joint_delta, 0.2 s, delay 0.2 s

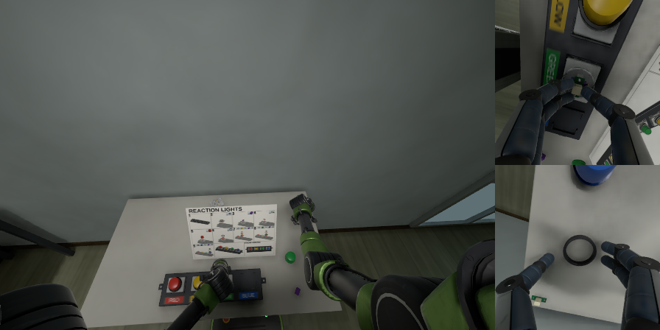R joints 7 15 54 -42 -54 -101, 553 -339 35, 0 0 -100, -42 91 0, 70, tips 0 -44 145, 12 43 147, -12 43 147. L joints -45 -26 102 -33 -59 -113, 269 93 63, -10 -1 -100, 98 17 -10, 9, tips 0 14 146, 12 -13 146, -12 -12 146. Torso joints 841. Base. Camera 111 -5 1025, 66 -4 -75, -6 -100 0

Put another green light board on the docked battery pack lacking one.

R500500500500500500501t500500500i500500500m500500500 L500500499500501501508t500504499i500495500m500496500 B500500500
